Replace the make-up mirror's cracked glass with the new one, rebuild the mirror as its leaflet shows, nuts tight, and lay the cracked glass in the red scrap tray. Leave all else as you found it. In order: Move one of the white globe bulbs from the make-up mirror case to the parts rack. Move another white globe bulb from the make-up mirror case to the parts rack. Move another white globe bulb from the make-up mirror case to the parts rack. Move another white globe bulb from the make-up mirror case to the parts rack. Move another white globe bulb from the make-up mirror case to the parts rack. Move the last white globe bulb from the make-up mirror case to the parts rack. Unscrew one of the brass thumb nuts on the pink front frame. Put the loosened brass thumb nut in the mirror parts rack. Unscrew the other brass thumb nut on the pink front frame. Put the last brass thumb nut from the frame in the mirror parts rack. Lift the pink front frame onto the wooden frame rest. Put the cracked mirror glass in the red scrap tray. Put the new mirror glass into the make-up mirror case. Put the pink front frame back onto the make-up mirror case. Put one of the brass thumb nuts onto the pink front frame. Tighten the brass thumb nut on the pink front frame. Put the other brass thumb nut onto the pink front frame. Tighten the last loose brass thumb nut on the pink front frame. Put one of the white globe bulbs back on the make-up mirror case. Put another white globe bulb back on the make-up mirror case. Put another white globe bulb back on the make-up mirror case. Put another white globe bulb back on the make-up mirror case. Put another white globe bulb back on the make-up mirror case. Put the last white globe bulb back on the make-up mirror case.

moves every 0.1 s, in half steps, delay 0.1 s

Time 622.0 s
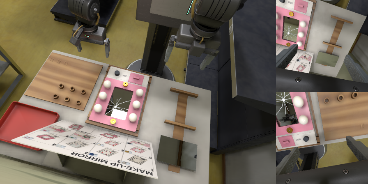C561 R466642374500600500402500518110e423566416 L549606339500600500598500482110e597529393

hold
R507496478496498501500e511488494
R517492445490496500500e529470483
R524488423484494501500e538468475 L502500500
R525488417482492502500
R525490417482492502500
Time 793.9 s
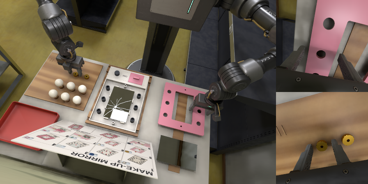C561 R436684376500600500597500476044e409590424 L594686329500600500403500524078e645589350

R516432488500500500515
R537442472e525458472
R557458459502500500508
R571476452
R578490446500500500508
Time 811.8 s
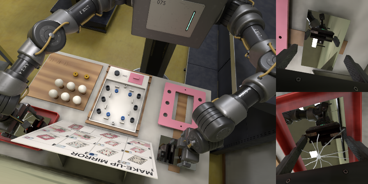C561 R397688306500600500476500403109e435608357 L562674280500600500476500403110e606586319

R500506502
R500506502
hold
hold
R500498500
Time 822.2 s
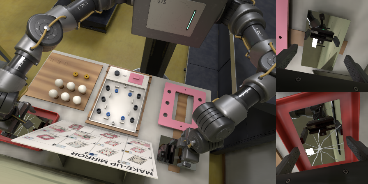C561 R397681306496600500477499403110e433601358 L562674280500600501476501403110e606585319

R512446516500468490490
R516454527501462494500
R521464539500462498495
R524476546500462500500
R528488551500462500495
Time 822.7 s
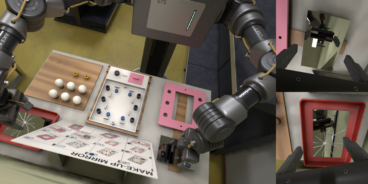C561 R402670314500600500511500401095e420588371 L562674280500600501476501403110e606586319

R529496551500462498500
R529498551500462498495e463482555
R529500551502462500500
R529500551502464500496
R530500553500462500500
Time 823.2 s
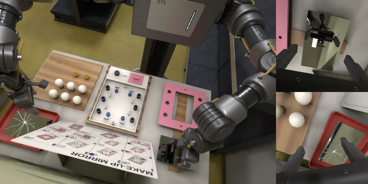C561 R410670327500600500545500411081e410584386 L562674280500600500476500403110e606586319

R528500553500462498495
R528500553502462498500
R528498551502462500495
R529498551500462500500 L500504500496500501500
R529498551500462500495 L500508502494500501500
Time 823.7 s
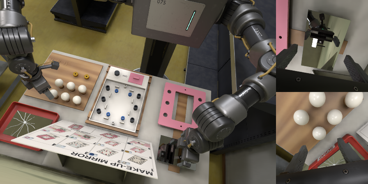C561 R417669341500600499574500432071e403584399 L562674280500600499476499403110e607586319

R528500553502462500500e485496536 L501508504494500501500
R528500553502462500495 L500506502492500502500
R528500553502462498500 L500508502493500504500
R528500553500464498496 L500508502493500504500
R529500551500464500500 L500506502494500501500
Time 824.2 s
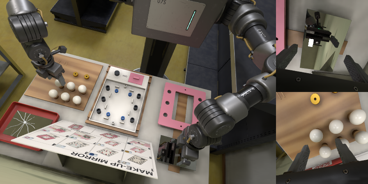C561 R425669356500600500593499463057e399585409 L562677281498600493476492403110e611587318

R529502551502462500495 L500506502494500501500
R529500549502462500500 L502508502492498502500
R529500551500462500495 L503508503492500502500
R529500551500462500500e493502526 L501506504492500502500
R527502549502464500497 L500506502494500501500
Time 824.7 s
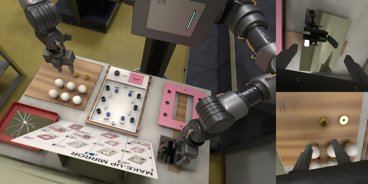C561 R433670370500600500600500498047e397586416 L562678281497599486476486404110e615587318

R523514538502470500500 L500508502494500501500
R516528527502476498500 L500508502492500502500
R509534514 L500508502492500502500
R503530505500496500500 L500506502495500503500
R500518500 L500504502
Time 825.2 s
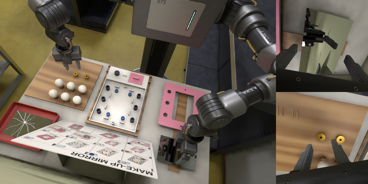C561 R437676376500600500599500516044e396590417 L562680282495598480477479405110e617589318

L502502502498500500500
L500500500
hold
L500500500
L502506498
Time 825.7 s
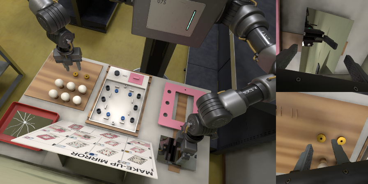C561 R437677376500600500599500516044e396590416 L562681282495598479477479405110e618589318

L501514496
L501516496
L501516496
L499514496
L499510496
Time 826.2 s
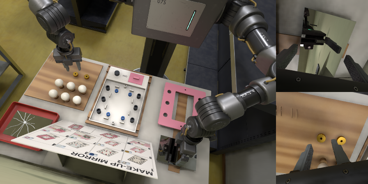C561 R437677376500600500599500516044e396590416 L562685281495598479477479405110e617592317

L499508496
L500508498
L500504498
L500502498
L500500498
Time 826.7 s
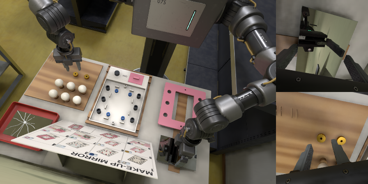C561 R437677376500600500599500516044e396590416 L562686280495598479477479405110e617593317

L499500496
hold
L500500498
hold
hold
L500500498502502500500
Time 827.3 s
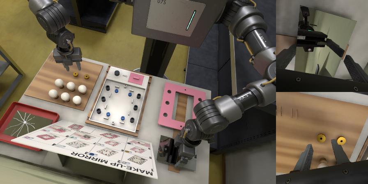C561 R437677376500600500599500516044e396590416 L562686279495598479477479405110e616593317

L500502498504502499500
L500502500506500499500
L500502500506500499500
L500502498504500499500
L500504498504500499500
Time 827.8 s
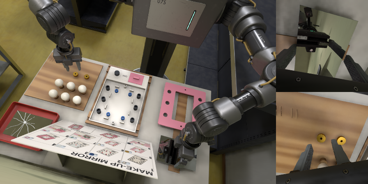C561 R437677376500600500599500516044e396590416 L562687279495599484476483404110e614594317

L502504500506500499500
L502502500506500499500
L500502500504500499500
L500502500504500499500
L500502500503500497500
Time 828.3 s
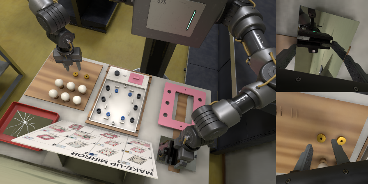C561 R437677376500600500599500516044e396590416 L562688279496599488476488404110e612594317

L500500498503500497500
L500500500
L500500500
hold
hold
L500498500504500499500
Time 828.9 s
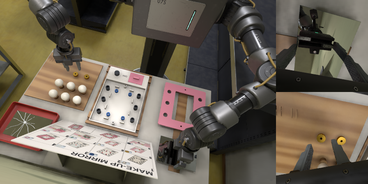C561 R437677376500600500599500516044e396590416 L562688279498599490475490404110e610595317

L500498500506500499500
L498498500506500499500
L500498502506500499500
L500496502508500498500
L500496500508500498500
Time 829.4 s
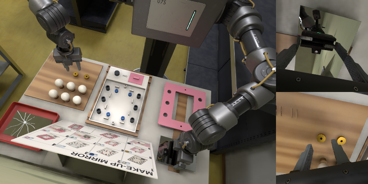C561 R437677376500600500599500516044e396590416 L562687279499600496475496403110e607595317

L500496500506500499500
L500496500506500499500
R500500502
hold
hold
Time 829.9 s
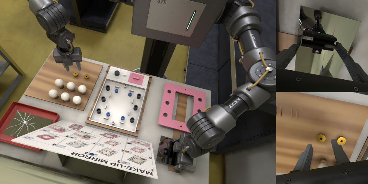C561 R437677376500600500599500516044e396590417 L562687279500600500475500403110e605595318

hold
L500498502500500500493
hold
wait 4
L500490500498500500500
L500480500496500501500
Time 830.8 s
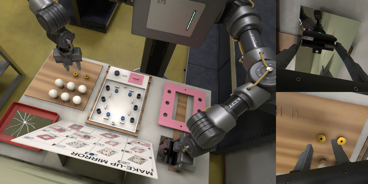C561 R437677376500600500599500516044e396590417 L562687279500600500475500403109e605595318

L500474500494500501500
L500474502494500501500
L500474500496500501500e509476502
L498478498496500501500
L498486500
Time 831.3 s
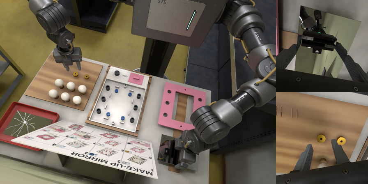C561 R437677376500600500599500516044e396590416 L562680279499600496475495403109e608589318

hold
hold
hold
L499486513500508500500
R500500500 L496476529500516500500
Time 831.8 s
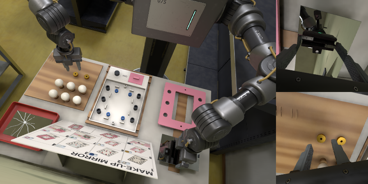C561 R437677376500600500599500516044e396590416 L561678280499600495473495404109e609588318

L494478546500524500500
L493492561500528500500
L490498566500530500500
L488498566500532500500
L488498566502532500500e507484505
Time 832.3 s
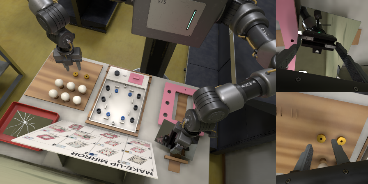C561 R437677376500600500599500516044e396590416 L559676295497600494449494414109e614584319

L485498565502530500500
L478498560502530500500
L469500556500530502500
L458502550500532502500
L452500543502530500500
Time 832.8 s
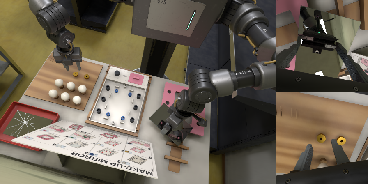C561 R437677376500600500599500516044e396590417 L551676311495600496427494432109e610582319

L444498537502530500500
L439498532500530500500e441492509
L437498528500532500500
L438498526498530500500
L440498525500530500500
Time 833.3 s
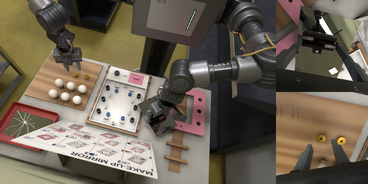C561 R437677376500600500599500516044e396590416 L535676320495600498410495456109e595581322

L440498525500530500500
L440498527500530502500
L440498527500530502500
L438496526500530500500
L436496526498532500500
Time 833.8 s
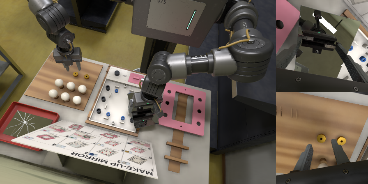C561 R437677376500600500599500516044e396590416 L519676326495600500401495484109e579581327

L437496530498532500500e440494534
L439498530500530500500
L440498525500528500500
L442498523500528502500
L451506521500526502500
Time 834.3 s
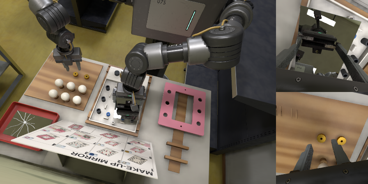C561 R437677376500600500599500516044e396590417 L502675334495600501401495512109e563581336

L460514515498522500500
L477522509500514500500
L493524504500506500500e491526498
L500516500
hold
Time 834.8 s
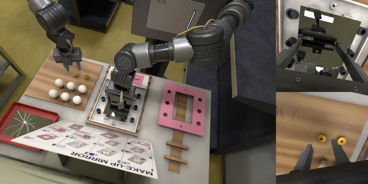C561 R437677376500600500599500516044e396590416 L496681336495600501403495524109e557586339

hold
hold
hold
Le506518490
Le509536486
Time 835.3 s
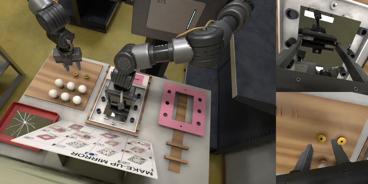C561 R437677376500600500599500516044e396590416 L496681336495600501403495524109e558588338

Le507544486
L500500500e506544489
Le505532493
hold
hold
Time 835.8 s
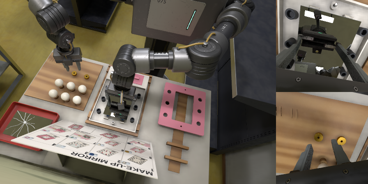C561 R437677376500600500599500516044e396590416 L496681336495600501403495524109e559596336

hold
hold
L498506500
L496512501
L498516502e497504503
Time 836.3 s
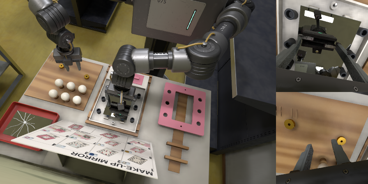C561 R437677376500600500599500516044e396590416 L496682336495600501403495524109e558597337

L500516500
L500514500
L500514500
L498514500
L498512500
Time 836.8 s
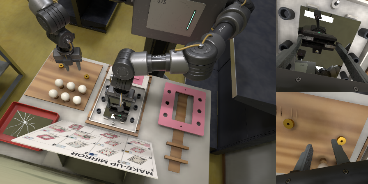C561 R437677376500600500599500516044e396590417 L495687336495600501403495524109e557599337

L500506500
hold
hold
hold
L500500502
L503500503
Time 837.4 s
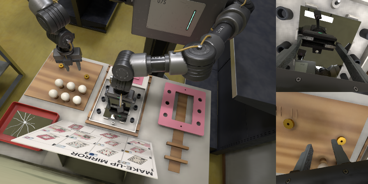C561 R437677376500600500599500516044e396590416 L495688336495600501403495524109e557600337

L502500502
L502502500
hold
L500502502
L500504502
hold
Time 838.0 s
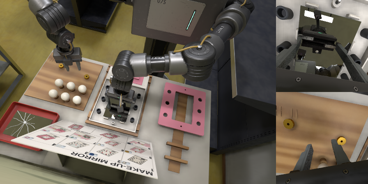C561 R437677376500600500599500516044e396590416 L495688336495600501403495524109e557600337

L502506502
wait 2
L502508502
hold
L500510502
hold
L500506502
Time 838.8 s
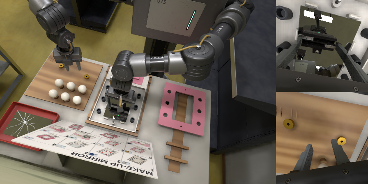C561 R437677376500600500599500516044e396590416 L495689336495600501403495524109e557601337

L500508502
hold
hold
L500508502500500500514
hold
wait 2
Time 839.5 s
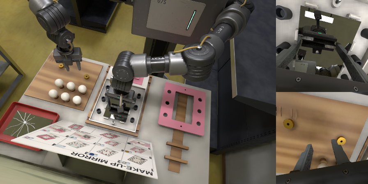C561 R437677376500600500599500516044e396590416 L495689336495600501403495524110e557601337

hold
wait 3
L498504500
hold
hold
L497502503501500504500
